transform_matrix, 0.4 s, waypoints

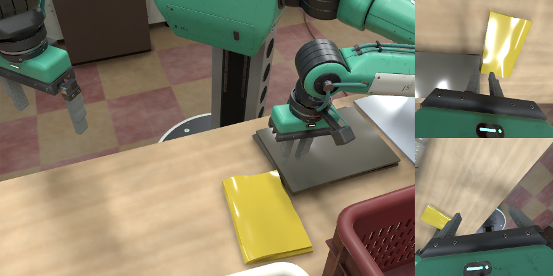R 620 -51 271, 0 0 -100, 0 -100 0, 110. L 401 303 117, 4 -5 -100, 64 -77 6, 23. Camera 922 370 697, -62 -30 -73, -44 90 0
right matrix: 1.000 0.000 -0.002 0.620 0.000 -1.000 -0.002 -0.051 -0.002 0.002 -1.000 0.271; gripper: 0.110
left matrix: 0.771 0.635 0.045 0.401 0.637 -0.770 -0.047 0.303 0.004 0.065 -0.998 0.117; gripper: 0.023

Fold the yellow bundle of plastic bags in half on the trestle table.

right matrix: 1.000 0.000 -0.001 0.620 0.000 -1.000 -0.001 -0.050 -0.001 0.001 -1.000 0.271
left matrix: 0.771 0.636 0.008 0.393 0.636 -0.771 -0.004 0.274 0.003 0.008 -1.000 0.045; gripper: 0.000
